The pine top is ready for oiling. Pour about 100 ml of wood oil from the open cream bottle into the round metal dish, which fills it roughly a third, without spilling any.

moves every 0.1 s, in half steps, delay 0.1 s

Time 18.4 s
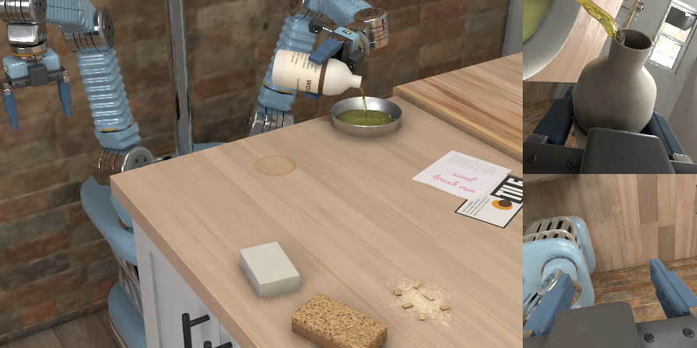C530 R390667601500600500413500450094e403645671 L523651608442514420508403477074e529650730

hold
hold
hold
hold
hold
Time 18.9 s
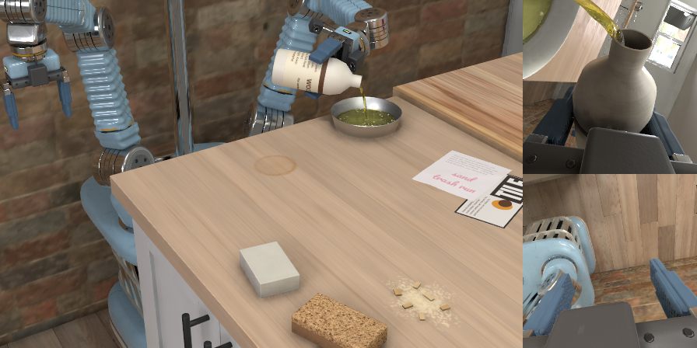C530 R390667601500600500413500450094e403645671 L523651608442514420508403477074e529650730

hold
hold
hold
hold
L498496501501500502500
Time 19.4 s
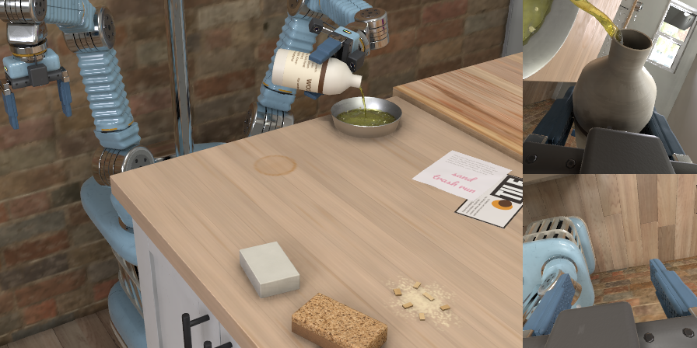C530 R390667601500600500413500450094e403645671 L523651608442514420508403477074e529650730

hold
hold
hold
hold
L500496503499500498500
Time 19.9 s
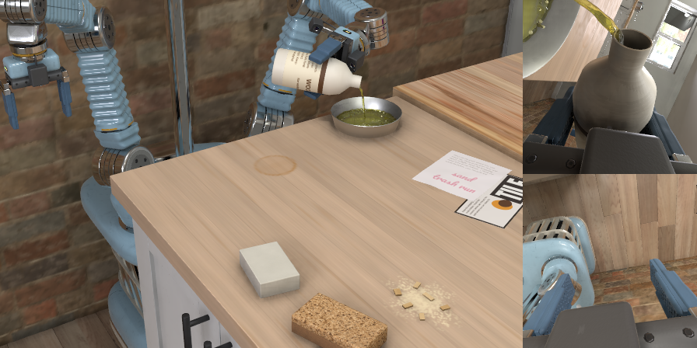C530 R390667601500600500413500450094e403645671 L522651608441514420509403476074e529650730

L500502503497500487500
L497506503493500474500
L497506503491500465500
L497502503491500463500
L500496503491500463500
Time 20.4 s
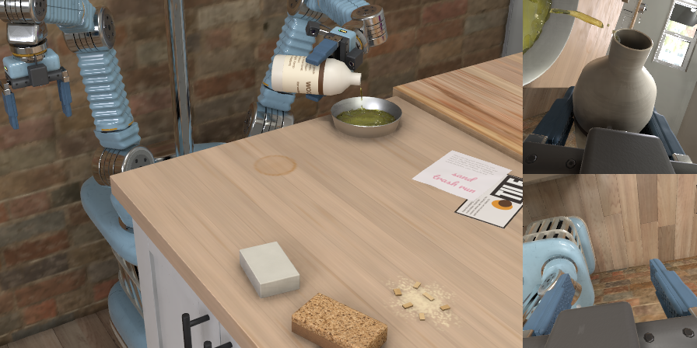C530 R390667601500600500413500450094e403645671 L522652608445521419491402481074e529650731

L500492503491500463500
L501486502491500463500
L501482502491500463500
L501478502491500463500
L500478503490500461500
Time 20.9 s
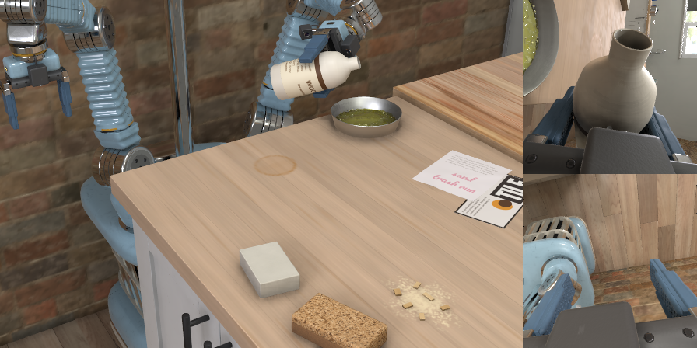C530 R390667601500600500413500450094e403645671 L523650608453532418459409488074e528650732

L500478503491500463500
L498478501491500463500
L500480500491500463500
L498482501490500464500
L498484501490500464500
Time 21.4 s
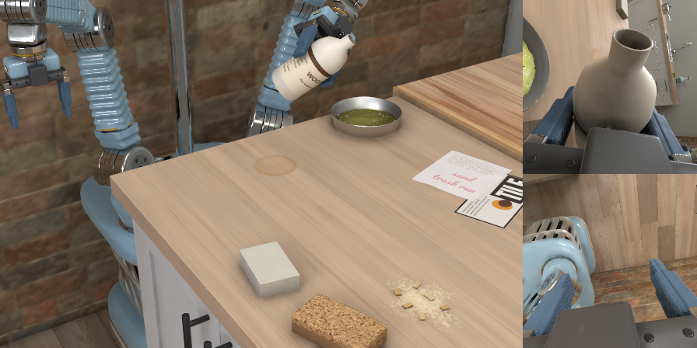C530 R390667601500600500413500450094e403645671 L523646608466540415431427494074e527649732

L497484503491500463500
L494484500491500463500
L490486498491500463500
L484488490490500461500
L474490483490502464500
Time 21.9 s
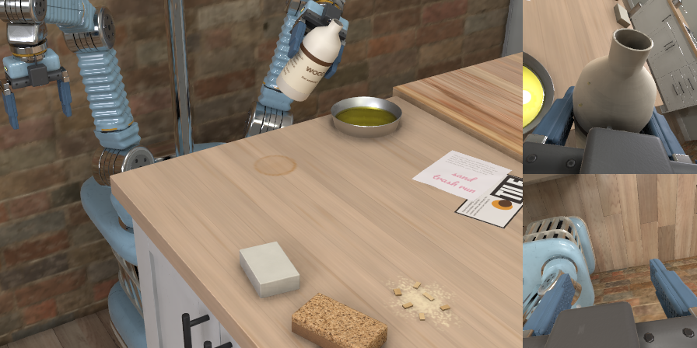C530 R390667601500600500413500450094e403645671 L521643608479542412411454499074e526649733

L464494473490504464500
L456498464490504464500
L442498455490506464500
L432500446490508467500
L423500439492510472500
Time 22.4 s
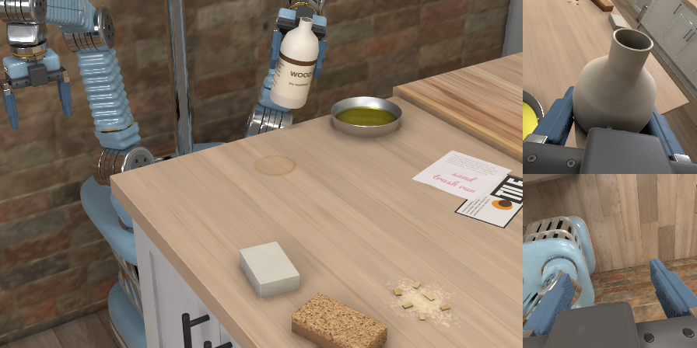C530 R390667601500600500413500450094e403645671 L511643598489540409401484505074e525648724

L420500435493510480500
L420500432495508485500
L420498432496508490500
L420498432496510495500
L420498432497510500500
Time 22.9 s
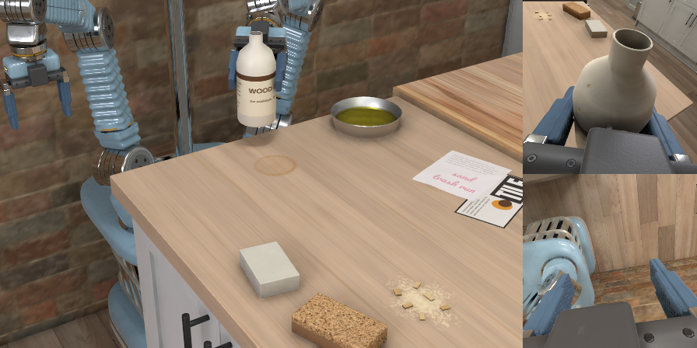C530 R389667601500600500413500450094e403645671 L491644581488538408401500513074e519648705

L420498432498510501500
L420496432500510500500
L421498431499510498500
L423498432497510500500
L431504438498508501500
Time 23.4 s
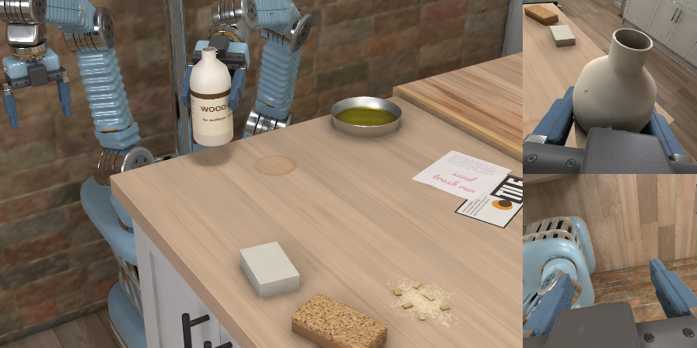C530 R389667601500600500413500450094e403645671 L471644562480538410402500522074e508653682

L443510446498506501500
L460526460
L481538475497502500500
L494540487
L500532494
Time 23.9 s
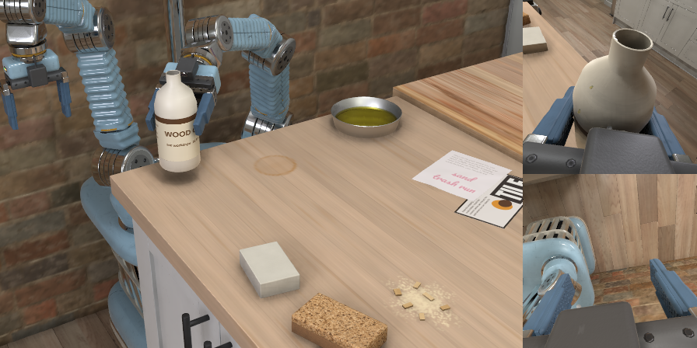C530 R389667601500600500413500450094e403645671 L460651551476537410403500525074e502658672

L501520502
L501508504
L501502504
hold
hold
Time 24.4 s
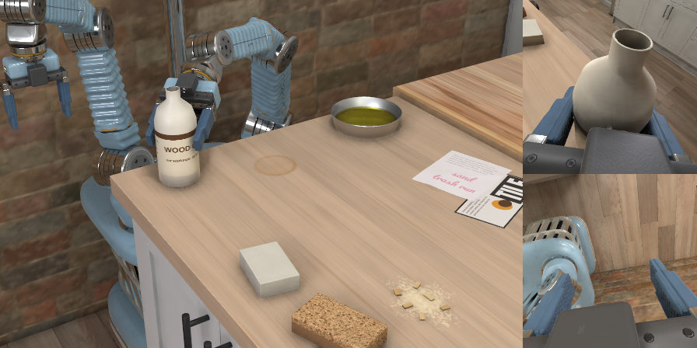C530 R389667601500600500413500450094e403645671 L460656550476537410403500526074e503658673

hold
hold
hold
L503494503
hold
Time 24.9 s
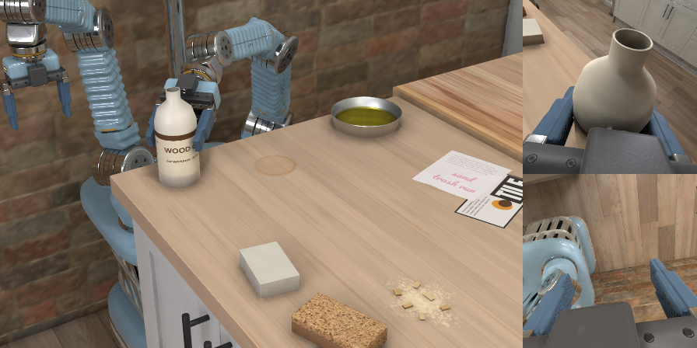C530 R389667601500600500413500450094e403645671 L460656550476537410403500526074e503658673

hold
hold
L500496503500500500520
hold
hold
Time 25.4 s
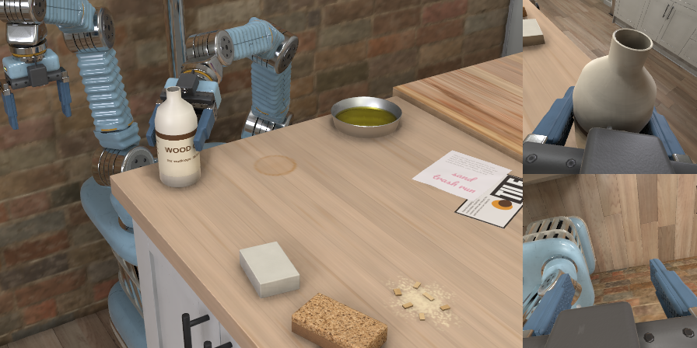C530 R389667601500600500413500450094e403645671 L460655550476537410403500526081e503658673

hold
L502496506
L508488528
L515478551
L520466575
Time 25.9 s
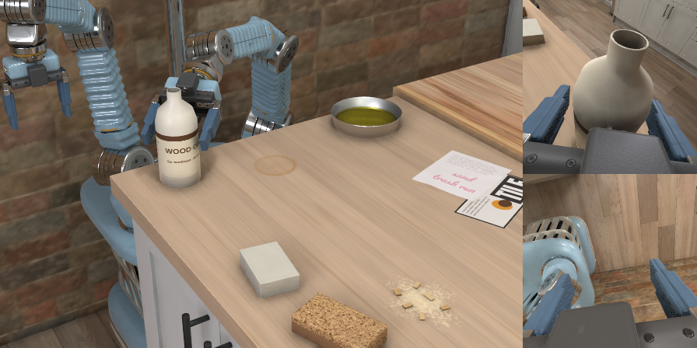C530 R389667601500600500413500450094e403645671 L461654553476537410403500525094e505655678

L524462588
L525462592
L524466588
L521470579
L518474566
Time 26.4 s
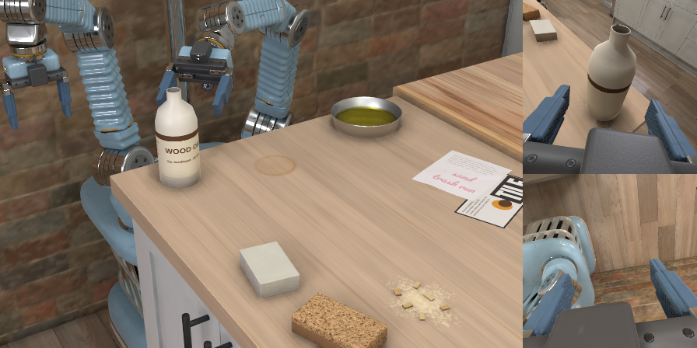C530 R389667601500600500413500450094e403645671 L466646574476537410403500525094e513648698

L510482542
L504492517
hold
hold
hold
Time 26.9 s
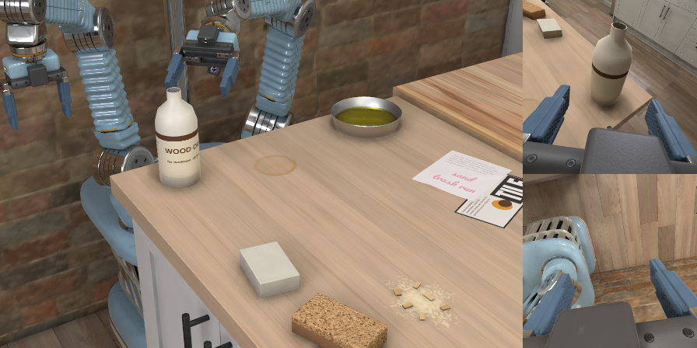C530 R389667601500600500413500450094e403645671 L468644581476537410403500525094e515647702

hold
hold
hold
hold
hold
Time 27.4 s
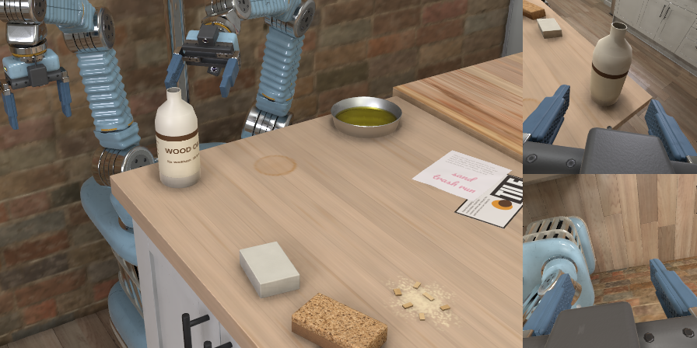C530 R389667601500600500413500450094e403645671 L468644581476537410403500525094e515647702

hold
hold
hold
hold
hold
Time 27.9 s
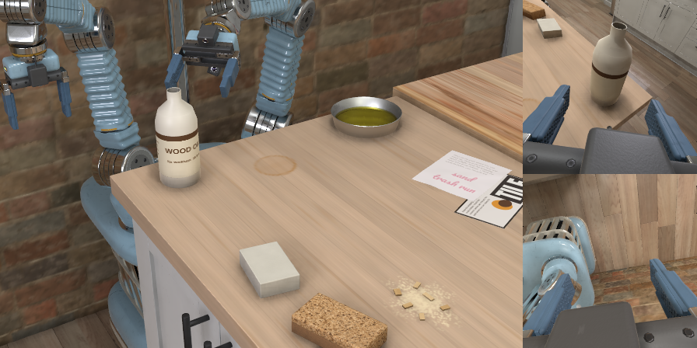C530 R389667601500600500413500450094e403645671 L468644581476537410403500526094e515647702

hold
hold
hold
hold
hold
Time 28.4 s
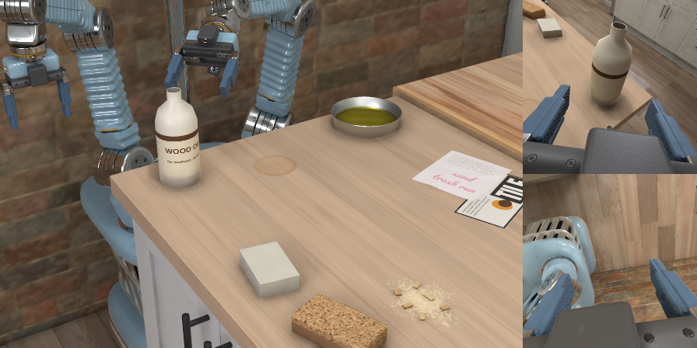C530 R389667601500600500413500450094e403645671 L468644581476537410403500526094e515647702

done
